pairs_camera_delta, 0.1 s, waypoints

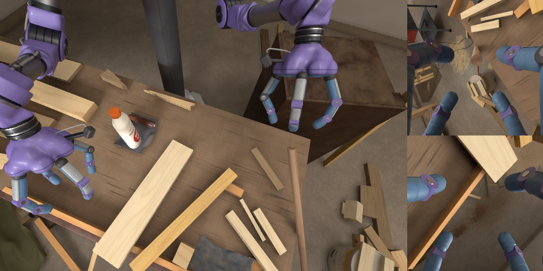R -357 136 508, 9 79 61, -41 58 -70, 110, tips 0 -65 179, 65 0 179, 0 65 179, -65 -1 179. L 240 -42 500, -1 95 32, -89 -15 43, 83, tips 0 52 179, 51 0 179, 0 -51 178, -51 0 179. Camera 1500, 3 -43 -90

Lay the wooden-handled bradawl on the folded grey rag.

R: position x=+0 y=+0 z=+0 rotation rx=+0.1 ry=+0.1 rz=-0.3 grip=+1 thumb thumb_x=+0 thumb_y=+0 thumb_z=+0 index index_x=+1 index_y=+1 index_z=+0 middle middle_x=+0 middle_y=+0 middle_z=+0 ring ring_x=+0 ring_y=+0 ring_z=-1 | L: position x=+0 y=+5 z=+3 rotation rx=+0.0 ry=-0.5 rz=+0.5 grip=-3 thumb thumb_x=+0 thumb_y=-3 thumb_z=+0 index index_x=-3 index_y=+0 index_z=+0 middle middle_x=+0 middle_y=+2 middle_z=+0 ring ring_x=+3 ring_y=+0 ring_z=+0
